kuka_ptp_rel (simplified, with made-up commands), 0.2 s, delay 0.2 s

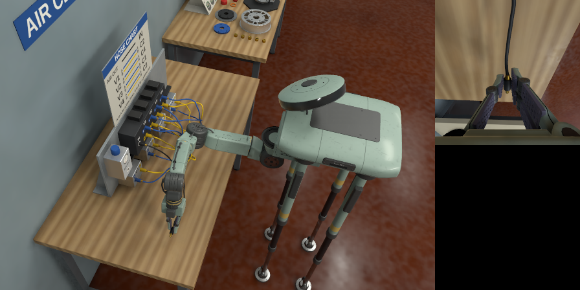R joints -5 98 -71 93 98 -96 6, 544 455 86, -2 21 -98, -100 -7 0, 15. Torso joints 579. Base. Camera 216 1169 1528, 15 -63 -76, -96 -28 4

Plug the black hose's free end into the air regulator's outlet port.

PTP_REL {A1 1.63, A2 1.08, A3 0.71, A4 0.04, A5 -0.12, A6 -0.87, A7 6.48}
GRIP(0.0)
